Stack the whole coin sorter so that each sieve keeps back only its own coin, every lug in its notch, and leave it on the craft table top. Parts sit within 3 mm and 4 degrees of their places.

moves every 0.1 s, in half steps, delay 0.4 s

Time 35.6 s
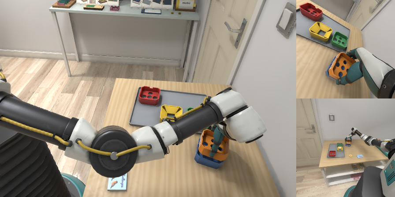C541 R562639353488599498532506595087t516496625i521599626m504598625r487598622l472605601e484591314

R501500504502500494500
R498502499504500491500
R495502495505500487500
R491504494507500487500
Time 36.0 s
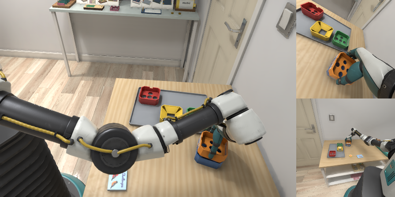C541 R562641353487599497531507595087t516496625i521599626m504598625r487598622l472605601e484592316

R491504496505500489500
R491504496504500493500
R490500497
R490496497
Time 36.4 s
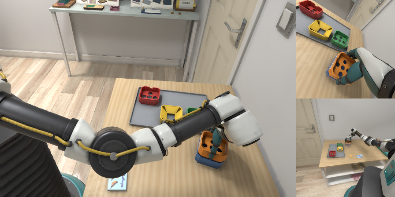C541 R563642353494600500531502595087t516496625i521599626m504598625r488598622l472605601e482594308

hold
R494496498
hold
hold
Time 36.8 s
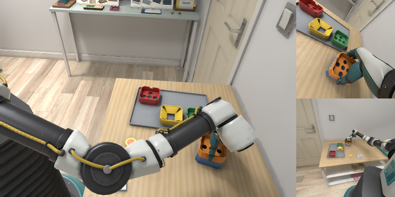C541 R562643353498600502531499595087t516496625i521600626m504598625r488598622l472605601e481594304

hold
Rt500516502i499492502m500493501r500497500
Rt501500500i500499500m500499500r500499500
Rt500498500i500501500m500502500r500502500l500502498
Rt500497500i500503499m500504500r500503500l500504497
Rt500493498i500509496m500511498r500509499l500509493
R496496499501500498500t500491496i500511494r500510498l500505496
Rt500493497i501512494l500500501
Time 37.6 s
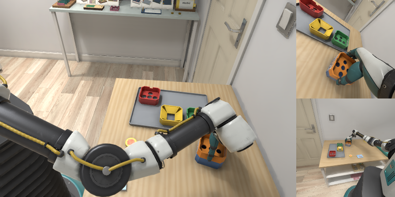C541 R562643353498600502531498595090t515495624i521601626m504598626r487598622l472605601e481594303

Rt500497499i501508496m500501500l500495504
R496482499i500500499l500495504
R496458499i500498500
R497442505500506500500
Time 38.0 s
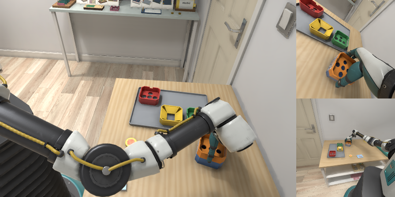C541 R562643353498600502531498595096t515486622i521609623m504609624r487608620l472612596e481594303

R495440519500518500500i500502499
R492454537500534500500
R495470552500552500500
R496486563500562500500
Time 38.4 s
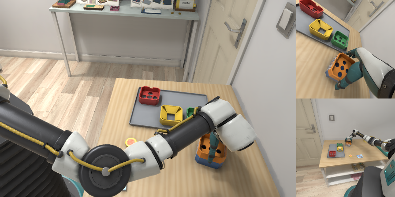C541 R562639353499600502532498595096t515484621i521606624m504609624r487610620l472607600e481591301

R495494569500566500500
R494494573498566499500
R493494575498566499500
R495496577498566499500
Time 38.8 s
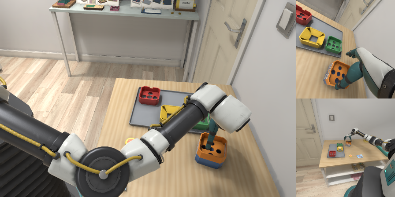C541 R562631360499600502555499583096t515484622i521606624m504609624r487610620l472607600e480595301

R497500576498566499500
R497500574498566499500
R499500568498566499500
R499506560498562499500
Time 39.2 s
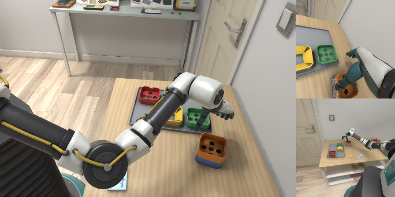C541 R561631374500600502586499551096t515484622i521606624m504609624r487610620l472607600e476607321

R496518555498554499500
R493532544498538499500
R492544529
R493540513
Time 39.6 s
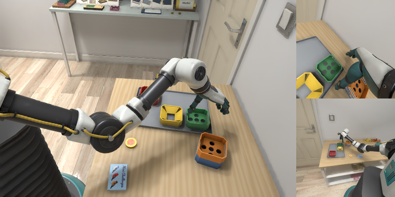C541 R562632388500600502600499508096t515484622i521605624m504609624r487610620l472607600e471608347

hold
R496504499
hold
hold
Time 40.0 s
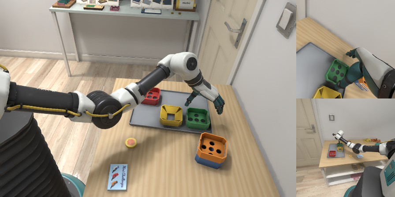C541 R561639396501600501599499486096t515484622i521605624m504609624r487610620l472607600e468606357

hold
R498514499
R498534499
R499546498
R499540496
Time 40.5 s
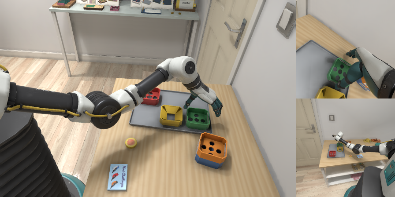C541 R561641396501600501599499487096t515484622i521605624m504609624r487610620l472607600e468606357

R499524496
hold
hold
hold
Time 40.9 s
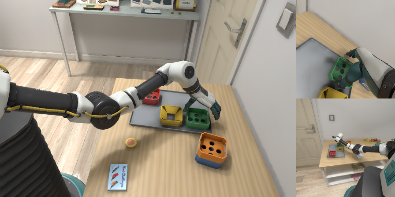C541 R561647396501600501599500487096t515484622i521605624m504609624r487610620l472607600e467607357

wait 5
Rt500506502i500494501m500495501r500496502l500496503
hold
Rm500496501l500496502
Rt500499500i500505499m500494501r500494500l500498501
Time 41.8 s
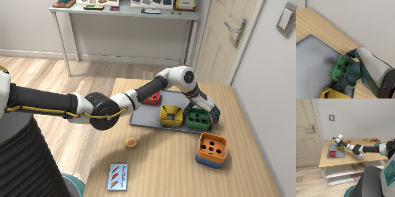C541 R562650395501600501599499487096t515484621i521605624m504609624r487610620l472607600e467608357

hold
Rm500495500r500495500l500501500
Rm500496500r500494500
Rm500496500r500494500l500499500
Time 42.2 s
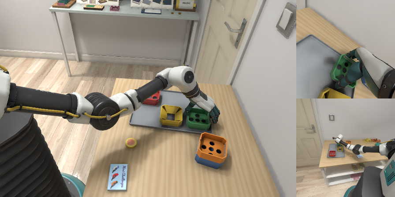C541 R562650395501600501599499487096t515485622i521599626m504603625r487604622l472602603e467608357

Rm500495500r500495500l500498501
Rm500495500r500494500
Rm500495500r500494500l500501500
Rt500509503i500499501m500499500r500501500l500496502
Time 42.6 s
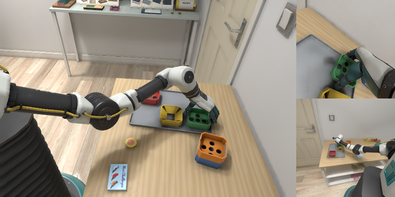C541 R562650395501600501599499487096t515485622i521602625m504597625r487597621l472603603e467608357

Rt500523505i500492502m500498500r500503500l501493503
Rt500534505i500486503m500494499
R497496497t499532504i500486503m500488499r501493501
Rt499531503i500482503m501483499l500498501
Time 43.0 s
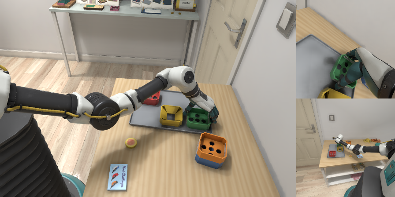C541 R562650395501600501599499487096t516484622i521602625m504593626r487592621l472602604e467608357

Ri500480503l500497501
Rt498531503i500482502
Rt498533503i500485502
R496480499
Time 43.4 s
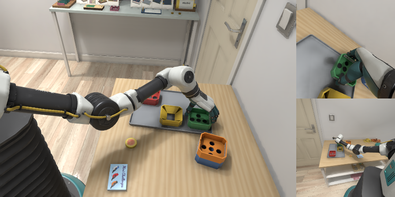C541 R562650395501600501599499487090t516492624i521600626m504595625r488595622l473595607e467608357

R497450497
R500416492
R498398483
R499410456500504500500
R504442420500510500500
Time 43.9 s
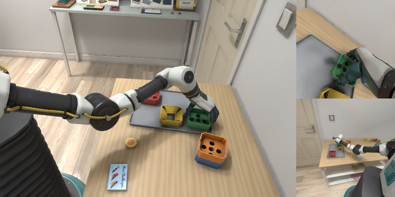C541 R561649395501600501599500487089t516491624i521596627m504594626r488594622l473592607e467608356

R510470391500516500500
R510482381500516500500
R510484381500516500500
R508486380499516502500
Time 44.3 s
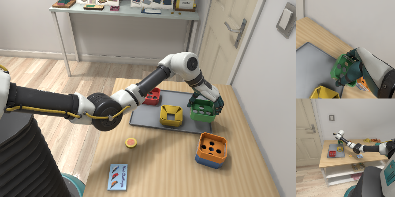C541 R562633392501600501599499486089t516491624i521596627m504594626r488594622l473592607e470606354

R508494397499514502500
R505504423500510500500t498532504i499487502
R501510455500506500500
hold
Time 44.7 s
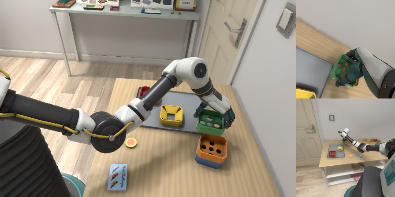C541 R564629366501600501597499474089t516491624i521596627m504594626r488594622l473592607e475608330

hold
hold
R498496499
hold
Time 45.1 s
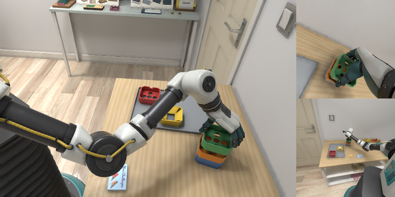C541 R565630353501600501595499468090t516490624i521596627m504594626r488594622l473592607e476607320

Rt498532504m500486499r500494500
hold
hold
R493494504513498505500
R488494507526496511500
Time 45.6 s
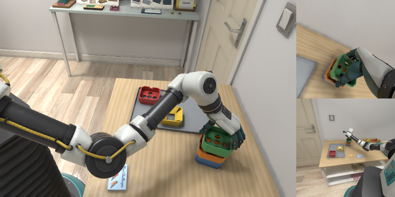C541 R566631353501600501595500468091t516490624i521597627m504594626r488594622l473592607e476607320

R489498503522498510500
R494504500
R496506501
R498506499
R501504496
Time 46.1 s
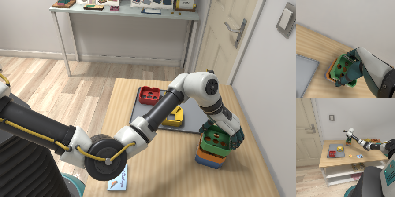C541 R564631354496599512595507470090t516491624i520597627m503595626r487594622l473592607e477605314

R502502492
R502502494497500497500
R499502498491500496500
R497504503487500493500
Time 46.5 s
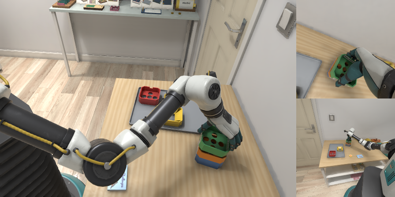C541 R564633354495599513595509470090t516491624i520597627m503595626r487594622l473592607e476605314

R495504505487500493500t497530504m501485499r501493500
R495504505489500495500
R495502505491500496500
R495500503
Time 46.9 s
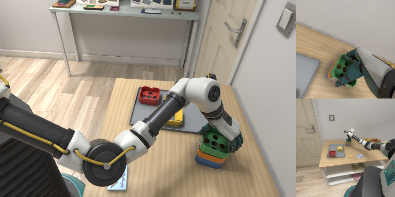C541 R565634353497599510595506470090t516491624i520597627m503595626r487594622l473592607e476607316

R494498500
hold
hold
hold
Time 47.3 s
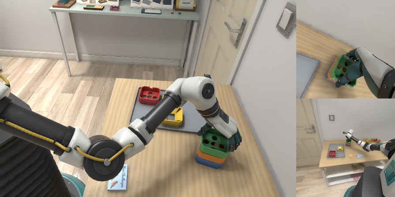C541 R565635354501600503595500469090t515489623i520596627m504594626r488594622l473592607e474609319

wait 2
Rt498515503i500494501m500493500r500497500
Rt500499500i500499500m500499500r500499500
Rt500498499i500502500m500502500r500502500l500501500
Rt500497499i500504499m500504500r500504500l500503499
Rt499493496i500509496m500515498r500514499l500510496
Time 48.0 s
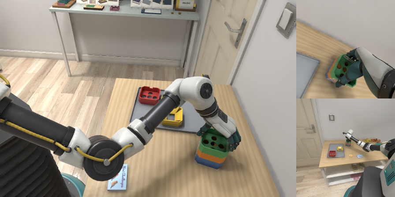C541 R565635354501600503595500470090t515490624i520596627m504594626r488594622l473592607e474609319

Ri500511495r500514498l500515492
Rt500499499i500507497m500508498l499511494
hold
R498482501
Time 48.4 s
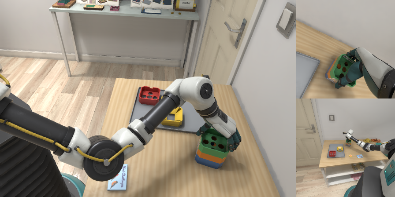C541 R564635354501600503595500469096t515486622i521600626m504598626r487598622l473595607e474609319

R498456501t500501501
R488438515
R470436538500498500500
R448454565500496500500t500501500
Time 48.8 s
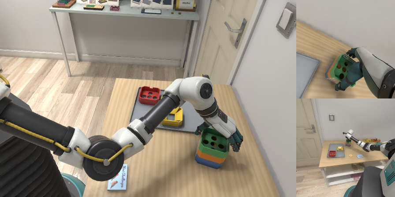C541 R564635354501600503595500469096t515483621i521609622m504609624r487610620l472608600e474609319

R433474582498494499500
R425492592498494499500
R421502597499494502500
R421506599499494502500
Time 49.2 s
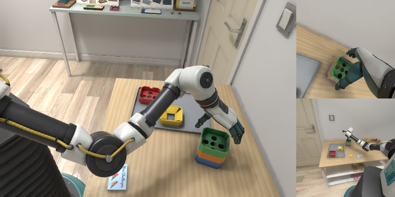C541 R562626358501600503595500470096t515484621i521609622m504609624r487610620l472608600e476608322

R421508597500494500500
R421510597498494499500
R424510596500494500500
R423512598499494502500
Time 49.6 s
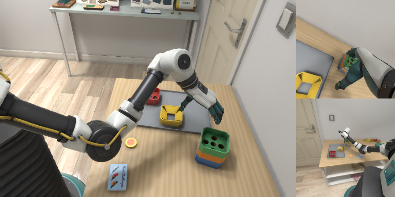C541 R549624375501600502596500473096t515485621i521609622m504609624r487610620l472608600e469614336

R424514596500494500500
R426516594498494499500
R424518596498494499500
R426520594500494500500
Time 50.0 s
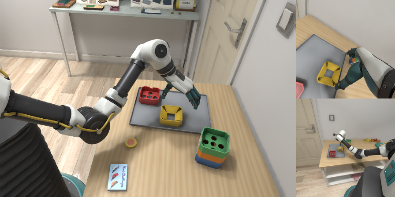C541 R534626394501600501597499477096t515485621i521609622m504609624r487610620l472608600e458619354

R429528589500494500500
R445536568
R467544541
R486540515
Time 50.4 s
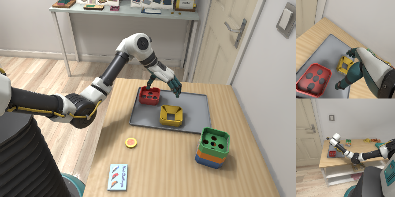C541 R520630414501600500598499481096t515485621i521609622m504609624r487610620l472608600e444619369

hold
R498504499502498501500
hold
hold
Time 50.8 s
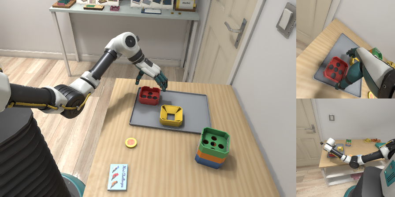C541 R509638428501600500599499484096t515485621i521609622m504609624r487610620l472608600e433618377

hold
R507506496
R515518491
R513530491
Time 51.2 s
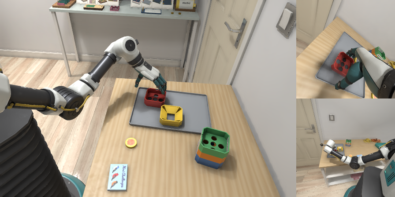C541 R509641428500600501599500485096t515485621i521609622m504609624r487610620l472608600e433619376

R505534495
R501532498
R496528501
R494526500
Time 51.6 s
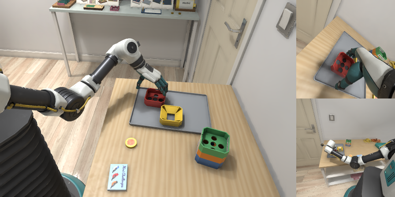C541 R511643427500600501599500484096t515485621i521609622m504609624r487610620l472608600e434619375

Rm501491503
Rm501497501
hold
hold
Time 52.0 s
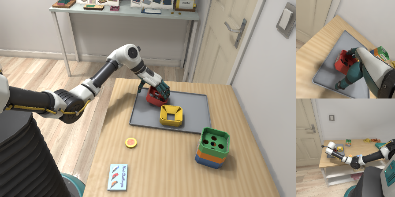C541 R511650427501600500599499485096t515485621i521609622m504611623r487610620l472608600e434621373

hold
hold
R492492500m499500500
R485486500
R479480501
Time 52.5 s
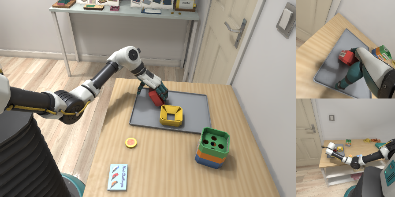C541 R511650427501600501599500484096t515485621i521609622m505609624r487610620l472608600e434621373

R479480501
R477486500
R477490500
R478492498
R478494498m500499501
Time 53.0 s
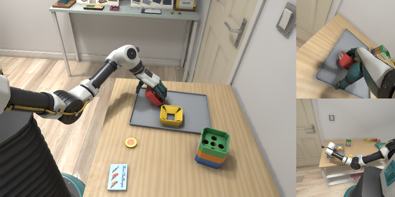C541 R509648427501600501599499484096t515485621i521609622m504609624r487610620l472608600e432621374

R480494499
R482494499m500498501
R490486499m500497501
R499478498
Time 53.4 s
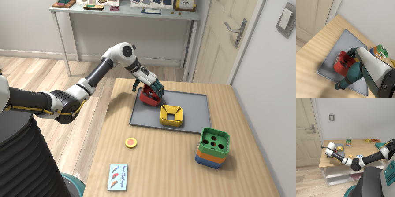C541 R505646427501600501599499485096t515485621i521609622m504611623r487610620l472608600e429622374

R509472496500498500500
R517474492m500500499
R521482489500496500500
R521488489
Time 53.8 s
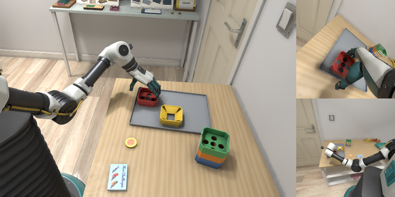C541 R503645427501600501599499485096t515485621i521609622m504610624r487610620l472608600e428622374

R514494493m500501500
hold
hold
hold
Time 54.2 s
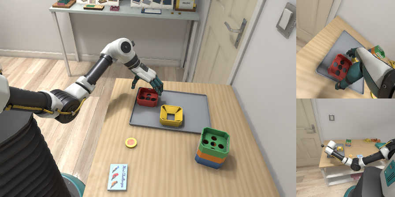C541 R506641426501600500599499486096t515485621i521609622m504609624r487610620l472608600e431621374

hold
R498516499500502500500
R498536499500506500500
R498548499
R498540501
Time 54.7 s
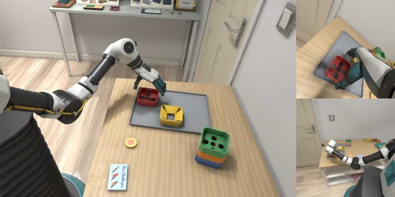C541 R508641425501600501599500487096t515485621i521609622m504610624r487610620l472608600e432621374

R496524501
hold
hold
hold
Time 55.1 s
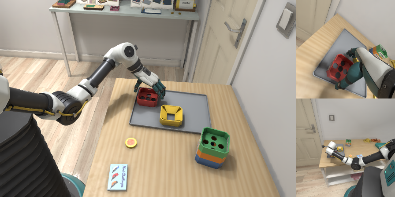C541 R508648426500600500599500484096t515485621i521609622m504610624r487610620l472608600e431623372

hold
Rt500504502i500497502m500495502r500496502l500494504
hold
Rt500504502i500496502m500495501r500496501l500495503
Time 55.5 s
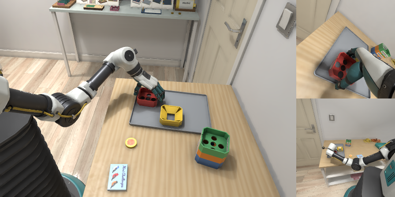C541 R508650426500600500599500484096t515485621i521609622m504610624r487610620l472608600e431623372

R498496499t500504501i500496501m500495500r500494500l500496502
Rt500503501i500497501m500495500r500494500l500497502
Rt500503501i500497501m500495500r500494500
Rt500501500m500495500r500494500
Rm500495500r500494500l500496502
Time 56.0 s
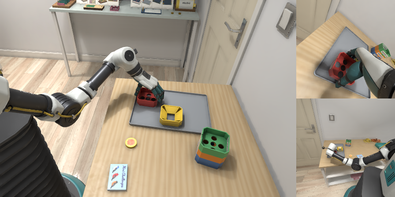C541 R508650426500600501599500484096t515489623i521604625m504603625r488604621l472601604e431623372

Rt500502500i500497500m500499500
Rt499515503i500492501m500498500r500498501
Rt500528504i500487502m500494500r500497501
Rt500535503i500484502m500490500r500494501
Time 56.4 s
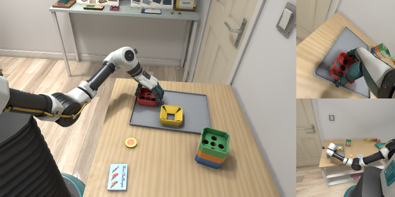C541 R508650426500600501599500484095t516490623i521602625m504597625r488597621l472597606e431623372

Rt500532503i500483503m500489500
R498492499t500532502i500481502m500487500l500498501
R500470500
R503442497
